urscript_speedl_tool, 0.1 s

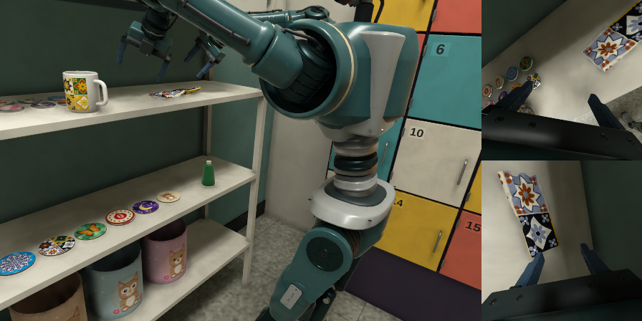R -171 110 1225, -64 76 10, -65 -62 44, 70. L -290 101 945, -42 84 34, 90 38 19, 107. Camera 1302, 2 36 93, 100 -7 0

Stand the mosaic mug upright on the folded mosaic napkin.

speedl(in_tool([0.000, 0.000, 0.000, 0.00, 0.00, 0.00]), a=5) # right
rq_move(93) # right
speedl(in_tool([-0.110, -0.066, -0.067, 0.00, 0.08, -0.67]), a=5) # left
rq_move(0) # left
